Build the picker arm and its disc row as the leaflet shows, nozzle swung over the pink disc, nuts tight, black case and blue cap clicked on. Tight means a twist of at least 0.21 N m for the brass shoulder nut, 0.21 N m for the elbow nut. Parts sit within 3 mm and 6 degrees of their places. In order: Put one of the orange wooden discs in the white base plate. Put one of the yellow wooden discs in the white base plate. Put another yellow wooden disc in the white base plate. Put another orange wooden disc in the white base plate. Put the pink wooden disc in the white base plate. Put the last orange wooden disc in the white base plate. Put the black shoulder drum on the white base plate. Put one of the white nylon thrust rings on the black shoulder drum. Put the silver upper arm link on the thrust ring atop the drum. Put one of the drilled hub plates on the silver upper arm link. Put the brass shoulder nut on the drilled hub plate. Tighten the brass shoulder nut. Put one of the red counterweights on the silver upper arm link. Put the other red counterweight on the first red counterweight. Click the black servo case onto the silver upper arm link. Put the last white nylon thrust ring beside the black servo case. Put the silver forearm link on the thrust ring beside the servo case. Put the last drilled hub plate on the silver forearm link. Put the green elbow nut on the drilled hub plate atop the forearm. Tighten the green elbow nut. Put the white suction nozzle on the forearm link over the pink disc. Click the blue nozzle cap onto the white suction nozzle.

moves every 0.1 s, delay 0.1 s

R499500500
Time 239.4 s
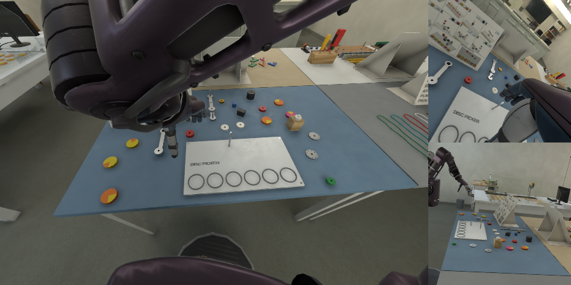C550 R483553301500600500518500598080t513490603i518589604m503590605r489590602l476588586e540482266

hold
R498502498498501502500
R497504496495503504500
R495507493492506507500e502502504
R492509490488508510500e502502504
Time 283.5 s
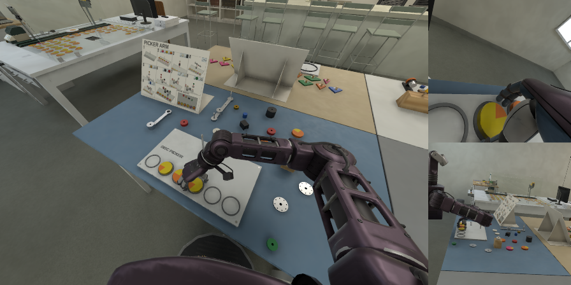C550 R482619301500600500405500469061t512502604i520576605m505576605r492534551l482533546e568575297

R503475502t500498500i500503500m500503500r500500502l500500501
R510472507500502500500l500500501
R518475512500506500500t500498500r500500502l500500501
R524481516500513500500r500500502l501500501e525484492
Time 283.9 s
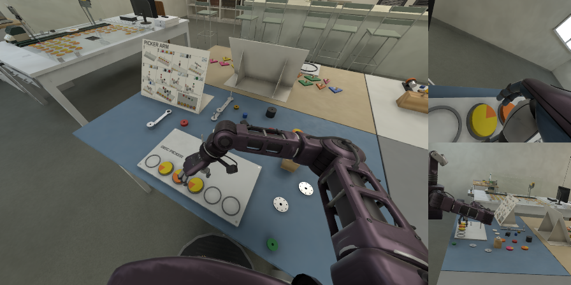C550 R484611303500600500405500470064t512501604i520578605m505578605r492534553l482533547e570570298

R527487519500519499500l501500501
R529492520500524499500l500500501
R529494520500528500500r500500501l500500502
R530496520500530500500
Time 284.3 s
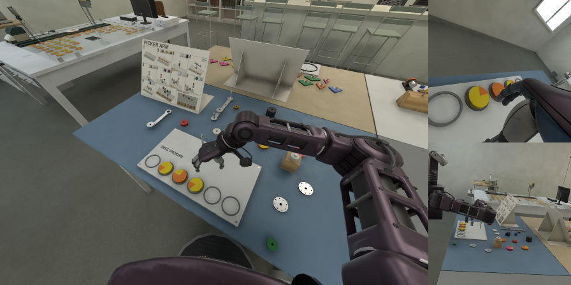C550 R495605310500600500400500494066t512500604i520579605m505579605r492534555l482533549e581565293

R530497520500531500500
R529498521500531500500
R529498521500531500500
R530499520500530499500
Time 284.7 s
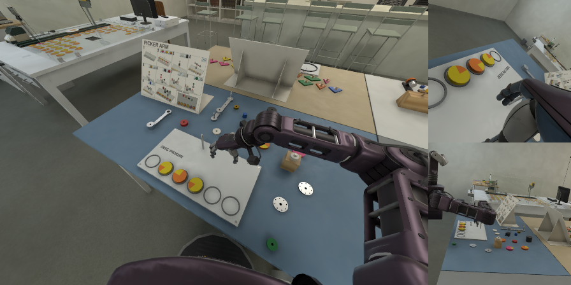C550 R509604320499600499409500542066t512500604i520579605m505579605r492534556l482533550e591564286

R530500520500530499500
R530500521500531499500
R530500521501531500500
R530500521501531499500e507498493
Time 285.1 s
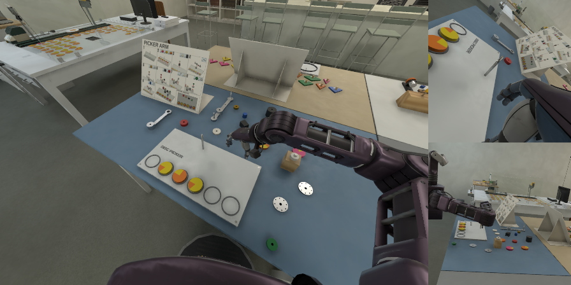C550 R522604329500600499435500576066t512500604i520579605m505579605r492534556l482533550e596563281

R530500520500531499500
R529501520500531499500
R529502521500531500500e501496500
R530503521500531500500e499486504
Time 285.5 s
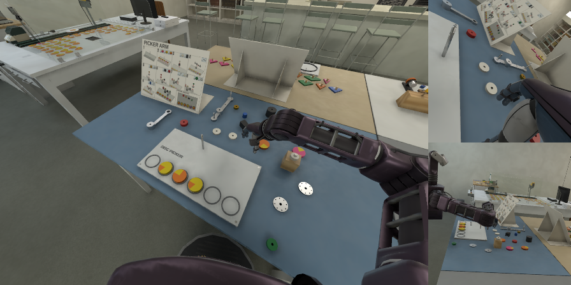C550 R534604338500600499473501596066t512500604i520579605m505579605r492534556l482533550e598563279

R530503520500531499500e499478506
R528505519501530499500e494477510
R525506518501530499500e491478512
R521507515500527500500e490481512
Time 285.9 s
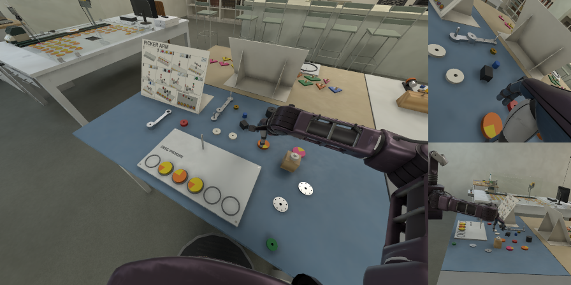C550 R546606346500600500517500599066t512500604i520579605m505579605r492534556l482533550e597556281

R517508512500523500500e490484512
R511510507500516499500e492491509
R506509504501510499500e494496506
R502506501
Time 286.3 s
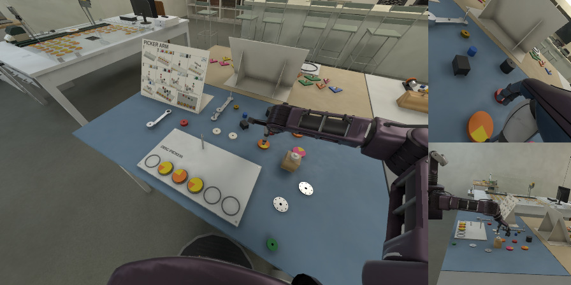C550 R553610351500600500544500590066t512500604i520579605m505579605r492534556l482533550e593550286

R500502500
hold
hold
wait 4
R498509499e498500503
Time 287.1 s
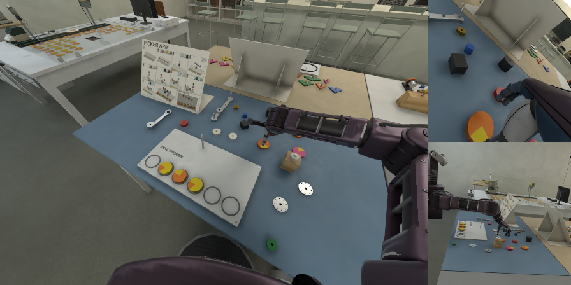C550 R554611351500600500546500589066t512500604i520579605m505579605r492534556l482533550e592550286

R499519498e496501504
R499523499e496504504
R499520499t500505500i500495500m500495500
R499515499
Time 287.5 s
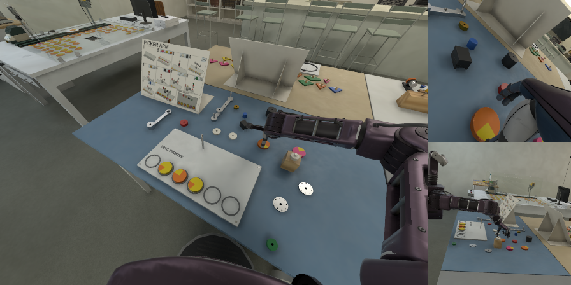C550 R554617351500600500546500589066t512500604i520579605m505579605r492534556l482533550e591550287

R499509499t500505500i500495500m500495500
Rt500505500i500495500m500495500
Rt500505500i500495500m500495500
Rt500505500i500495500m500495500
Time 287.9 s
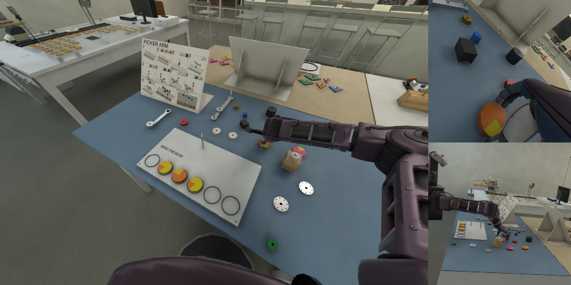C550 R553621351500600500546500589054t513506604i520572605m505573605r492534556l482533550e590552288

Rt500505500i500495500m500495500
Rt500499500i500495500m500499500
Rt500503500i500499500m500499500
R499500499t501511499i499497499m500496499r500500498l500500499
Rt501519498i499494499m500492498l501500498
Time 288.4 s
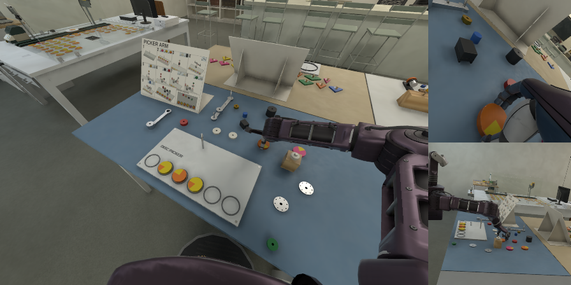C550 R553621351500600500546500589047t512507604i520567606m505569606r492534556l482533550e591552288

R499497499t501519497i499492499m500491498r500500497
R499494499t501519497i499490499m500490498l501500498
R499488500r500500498l501500498
R499485500m500489498r500500498l500500498
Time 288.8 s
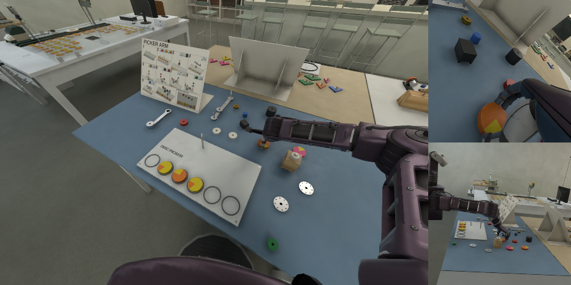C550 R553620351500600500546500589044t513511604i520567605m505568605r492534553l483533548e591552288

R499488499r500500498l500500498
hold
Rm500490498r500500498l500500498
hold
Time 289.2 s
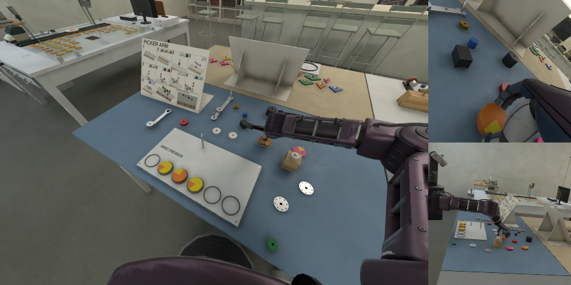C550 R554616351500600500546500589044t513510604i520567605m505568605r492534551l482533546e591550287

hold
R498495499500498500500r500501498l500501499
R498490498500496500500
R497487495500492500500
R495487492500487500500
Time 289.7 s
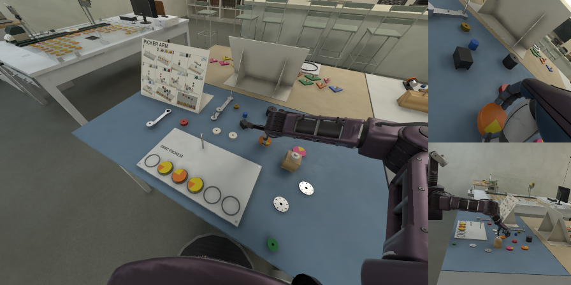C550 R553614351500600500544500590044t513510604i520567605m505568605r492534548l482534544e592549287

R492488488500481500500
R490488485500477500500e514489485
R488489482500473500500e515489483
R486491480499470500500e514491483
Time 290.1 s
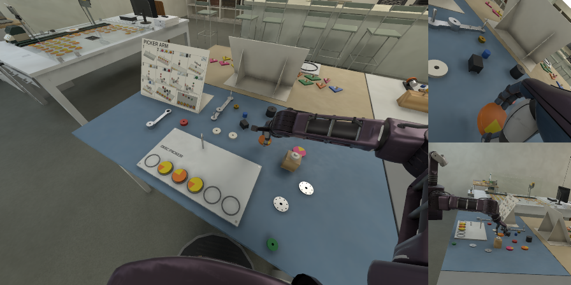C550 R551610347500600500521500598044t513510604i520567605m505568605r492535548l482534544e597546282

R486494478499469500500e513494483
R486494478500469500500e513493483
R486495478500468500500e509491486
R486497478500468500500
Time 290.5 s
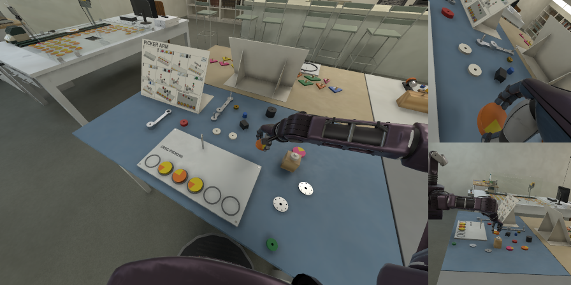C550 R546608338500600500478500598044t513510604i520567605m505568605r492535548l482534544e602543276

R486497479500468501500
R486497478499468501500
R486498478499469500500
R485499478499469500500
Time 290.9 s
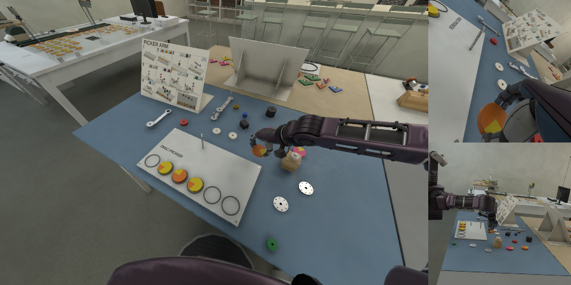C550 R540606329500600500437500578044t513510604i520567605m505568605r492535548l482534544e604539272

R485499479500469500500t500519497r500501499l500501499
R485500479500468500500
R486500478499468500500
R485500478499468500500
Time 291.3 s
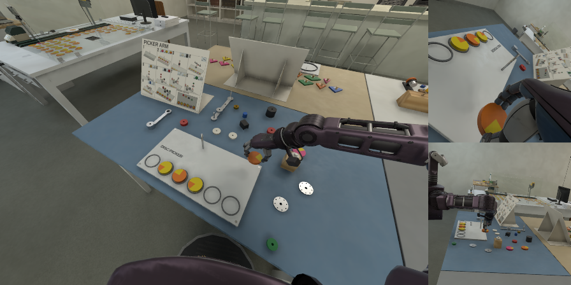C550 R535605321500600501410500543044t512510604i520567605m505568605r492535547l482535543e604540272

R485500478499468500500e494508510
R485500478499468500500e492506512
R486500478500468500500e492506512
R486501478500468500500e490507514
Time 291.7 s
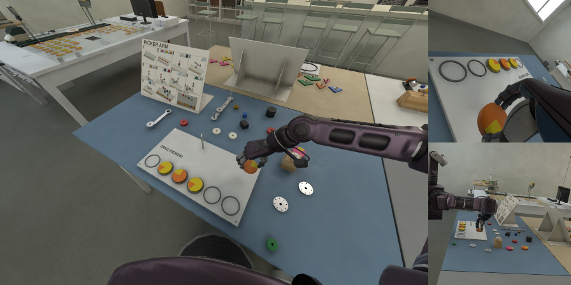C550 R530605312500600500400500499044t512510604i520567605m505568605r492535547l482535543e602543275

R486501478499469500500e489506515
R485501478499469500500e486506517
R485501478499468500500e484505518
R485502478500468500500e482505519
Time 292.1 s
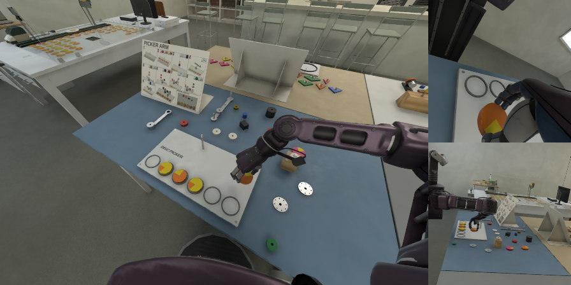C550 R524607303500600500410500456044t512510604i520567605m505568605r492535547l482535543e598547281

R486503479500469500500e480502519
R486503479500469500500
R487504480500469500500
R488504481500469500500e473493520
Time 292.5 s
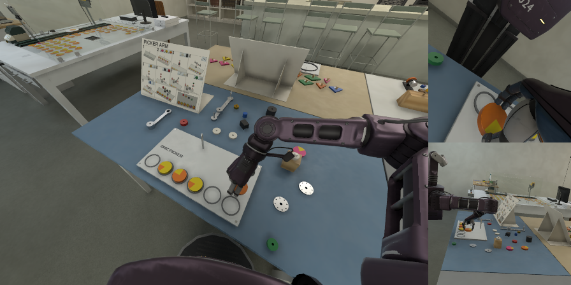C550 R519606294500600500438500421044t512510604i520567605m505568605r492535547l482535543e589546289

R489506484500471500500e470483520
R490506486500474499500e470484518
R492507489500479499500e476491513
R494507491500484500500e479492510
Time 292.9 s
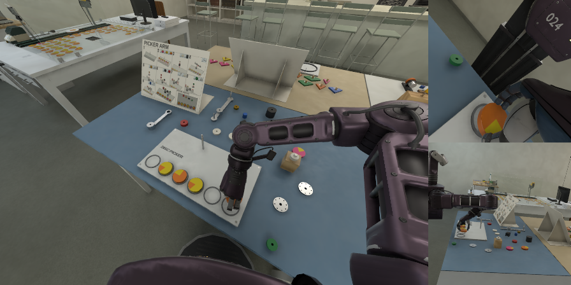C550 R515610287500600500475500403044t512510604i520567605m505568605r492535547l482535543e578544297

R496507494500489500500e485496507
R497507496500493500500e490500505
R499505498
R499502499
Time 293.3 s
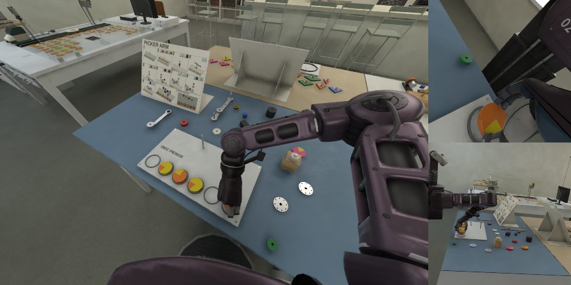C550 R514613285500600500492500400044t512510604i520567605m505568605r492535547l482535543e571542300

hold
hold
R499504499
R499509499500501500500
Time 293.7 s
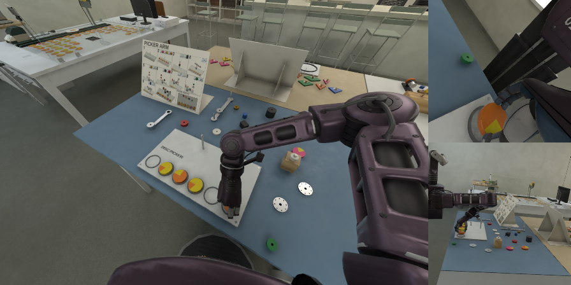C550 R513614284500600500494500400044t512510604i520567605m505568605r492535547l482535543e571543300

R499510499
R499508500
R499506500
R499504500
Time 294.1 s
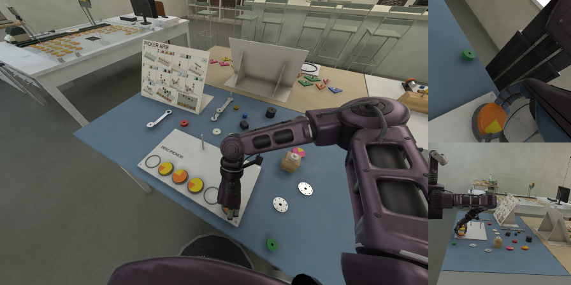C550 R514618284500600500493500400044t512510604i520567605m505568605r492535547l482535543e571546300

R499503499
R499503499
hold
hold
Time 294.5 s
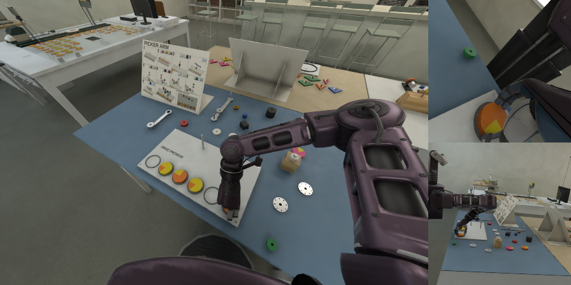C550 R513620284500600500493500400044t512510604i520567605m505568605r492535547l482535543e570547300

hold
Rt501510499i500495500m500495499
R499500500500499500500t500501500i500499500m500499500
Rt500498500i500502500m500502500
Rt500496500i500504500m500504500
Rt500493500i500508500m500508500r500500501l500500501
Rr500499505l501498502
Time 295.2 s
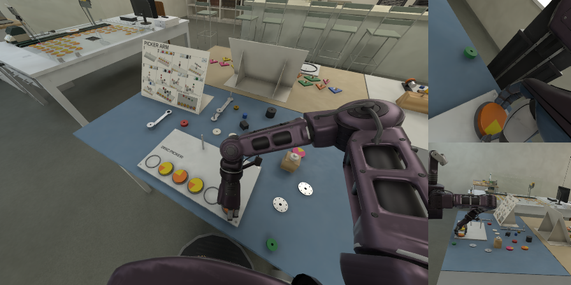C550 R514620284500600500494500400049t512508604i520569605m505570605r492535547l482535543e570547300

Rt500497500m500503500r500499504l500498504
R499496499l500499503
R500484499r500500502l500500502
R502472501500501499500t500497500i499503500m500503500l500501503e505480496
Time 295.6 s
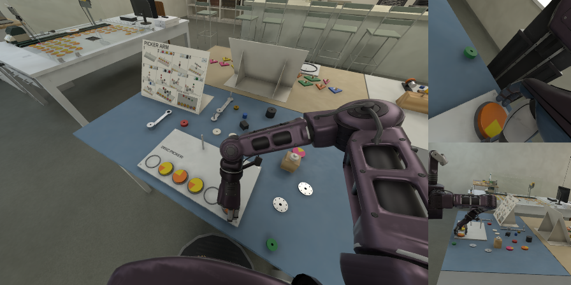C550 R513620284500600500494500400061t512502604i520576605m505576605r492534551l482533546e570547300

R509464507500504499500e510467491
R518462513500508500500i500502500r500500502l500500501e519464484
R527467520500516500500l500500501e531474477
R534475525500523500500r500499503l501499501e538486472
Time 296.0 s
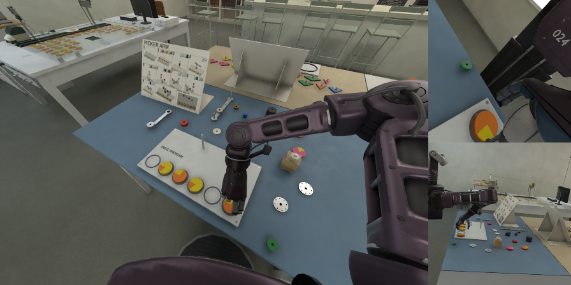C550 R518605287500600500488500401066t512500604i520578605m505579606r492534553l482534549e575535297

R538484528500528500500e539494470
R540489529500531500500e537499469
R540493528499532499500e532503471
R540495529500532499500e527502472
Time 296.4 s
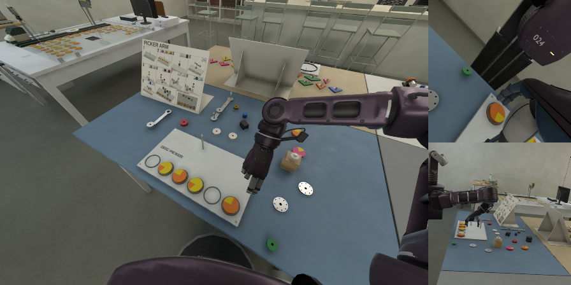C550 R530598297499600500458500409066t512499604i520578605m505579605r492533556l482533550e591531285

R540497529500531499500e523505475
R541499530500531499500e520509478
R541500529500532499500e517509480
R540500529501532499500e513507484
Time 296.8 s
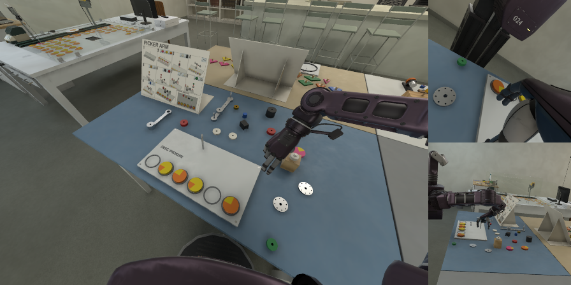C550 R549596311500600499419499442066t512499604i520578605m505579605r492533556l482533550e601534275

R540501529501532499500e510504486
R540502529500531499500
R540504530501532499500
R539507530501532499500
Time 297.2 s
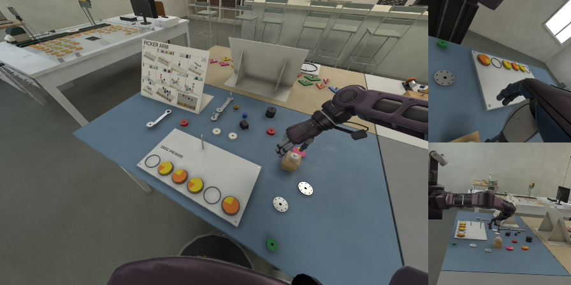C550 R566597323500600499401500483066t512499604i520578605m505579605r492533556l482533550e605536269

R539511529501532499500e505517496
R537515527501531500500e504519498
R531521522500529500500e503520499
R522523517500525499500e502516497
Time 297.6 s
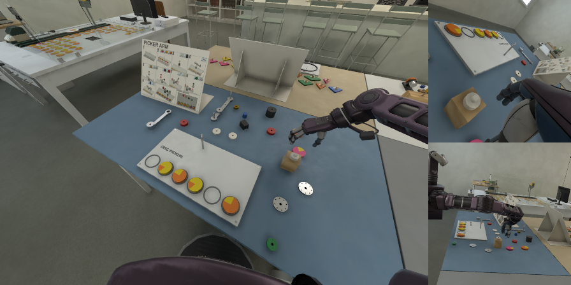C550 R583601335499600499404500528066t512499604i520578605m505579605r492533556l482533550e607542268

R512523510501519499500
R505519505501512499500
R500511501
hold
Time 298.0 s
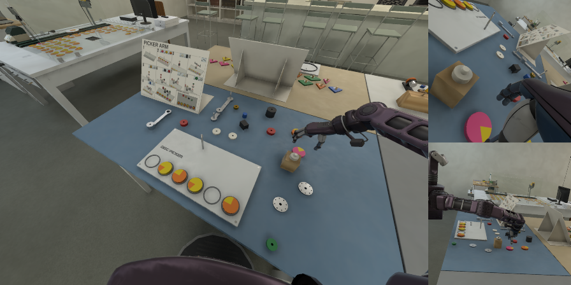C550 R589609340499600499415500553066t512499604i520578605m505579605r492533556l482533550e607548267

hold
hold
R498510499
R498520499
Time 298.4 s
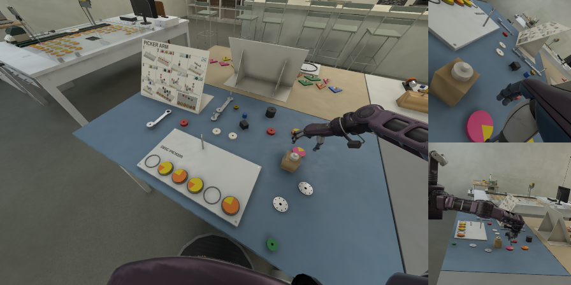C550 R589611341500600500416500555066t512499604i520578605m505579605r492533556l482533550e608548267

R498524499
R498520500t501505500i500495500m500495500
R499515500
R499509499t500505500i500495500m500495500
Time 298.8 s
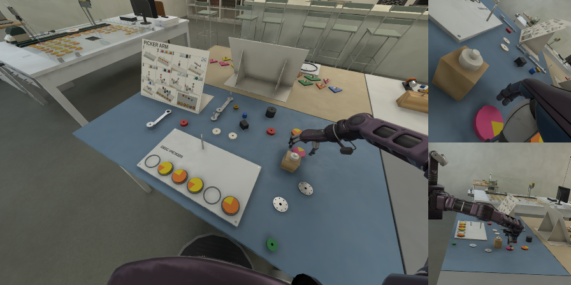C550 R589620341500600499416500555064t512500604i520577605m505578606r492533556l482533550e607552269

R499504499t500505500i500495500m500495500
Rt500505500i500495500m500495500
Rt500505500i500495500m500495500
Rt500505500i500495500m500495500
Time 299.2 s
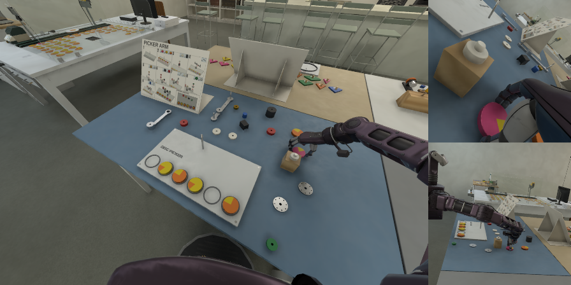C550 R589622341500600500416500555051t513507604i520570605m505571606r492533556l482533550e606554269

Rt500499500i500495500m500495500
Rt500504500i500499500m500498499
Rt501512499i499497500m500496499r500500498l500500499
Rt501520497i499494499m500494498l500500498
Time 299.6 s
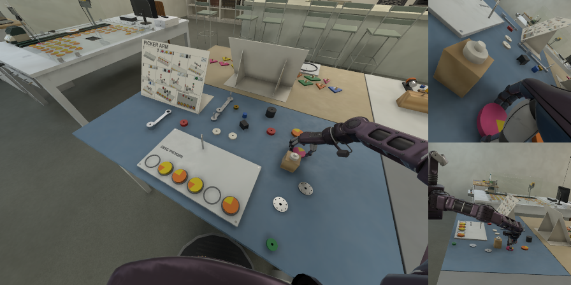C550 R589622341500600500416500555047t513507604i520567606m505567606r492533556l482533550e606554269

R499497499t501520497i499492499m500492498r500500497
R499493499t501520497i499489498m500490498l501500498
R499488499m500489498r500500498l501500498
R498485500r500500498e501489499
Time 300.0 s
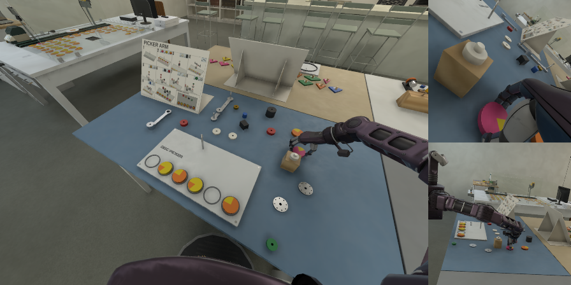C550 R589622340500600500416500555045t513511604i520568605m505568605r492533553l482533548e607554269

R498488500i499490499r500500498l500500498
hold
Rr499500498l500500498
hold
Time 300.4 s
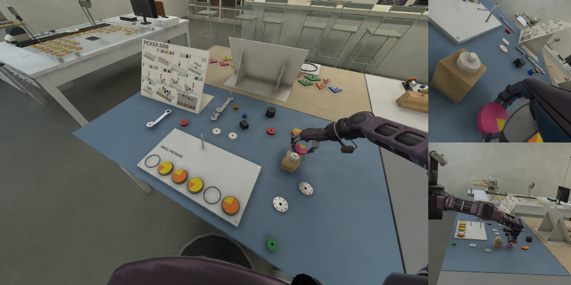C550 R589617341500600500416500555044t513510604i520567605m505567605r492533551l483533546e607550269

hold
R498486498500499500500r500501499l500501499
R495472497500497500500
R487460494500493500500
R478457489500489500500
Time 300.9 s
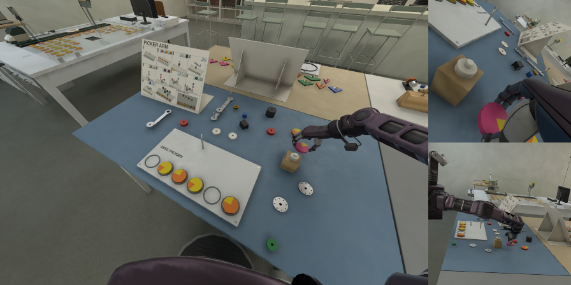C550 R588612340500600500415500553044t513510604i520567605m505567605r492534549l482534544e607548267

R466462483500486500500r500501499l500501499e503480490
R457471478500484500500e502482492
R452483475500483500500
R449491474499483500500
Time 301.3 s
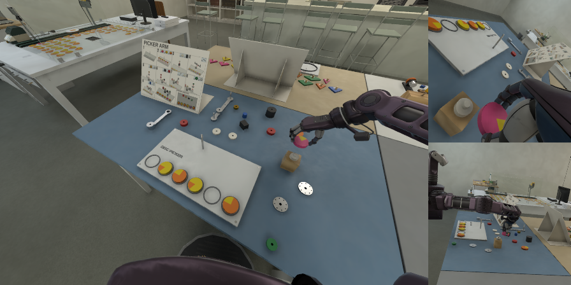C550 R576597334500600500407500537044t513510604i520567605m505567605r492535548l482535543e609541264

R447497473499483500500r500501499
R447499473499483501500e496494506
R447500473500483501500
R447500474500483501500
